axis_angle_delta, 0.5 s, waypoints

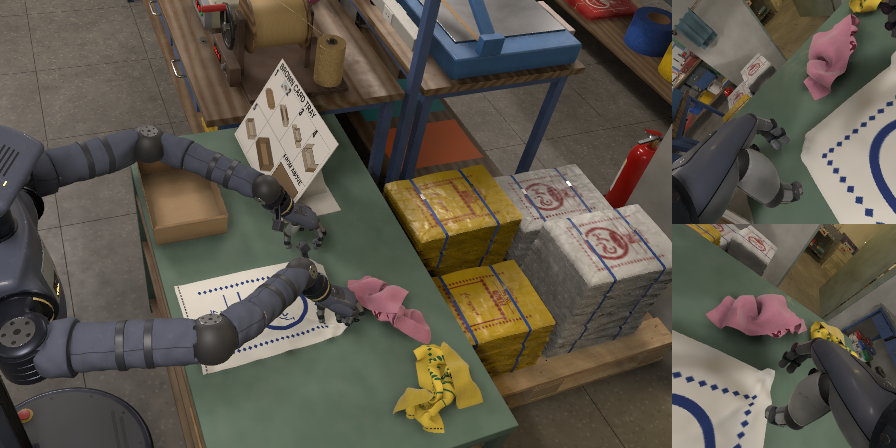R 734 -153 902, 0 0 -100, 98 -22 0, 55, tips 15 12 125, 24 82 125, 6 82 125, -10 40 66, -21 39 59. L 734 99 904, 0 0 -100, -98 17 0, 55, tips 15 -11 124, 24 -82 125, 6 -81 125, -10 -41 66, -22 -39 60. Base. Camera 226 -1037 2270, 33 62 -72, 93 -36 11

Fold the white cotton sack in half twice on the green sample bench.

right position: -1.1 -0.4 1.6; rotation: -0.01 -0.02 1.00 6.9; gripper: 5.5; thumb: 0.0 0.0 0.0; index: 0.0 0.0 0.0; middle: 0.0 0.0 0.0; ring: 0.0 0.0 0.0; little: 0.0 0.0 0.0
left position: -1.1 0.4 1.5; rotation: 0.39 0.77 -0.51 0.1; thumb: 0.0 -0.1 0.0; index: 0.0 0.0 0.0; middle: 0.0 0.0 0.0; ring: 0.0 0.0 0.0; little: 0.0 0.0 0.0
